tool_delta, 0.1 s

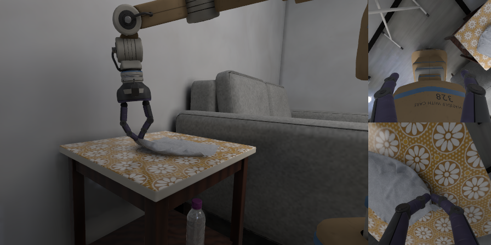R -128 104 560, 11 99 2, -96 11 -25, 0, tips 0 -6 147, 0 9 148. L 92 -268 116, 0 100 0, -9 0 100, 126, tips 0 75 146, 0 -74 147. Camera 650, 0 11 99, 100 -3 0

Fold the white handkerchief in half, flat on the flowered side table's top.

R503504499501498491500t500508496i500489495
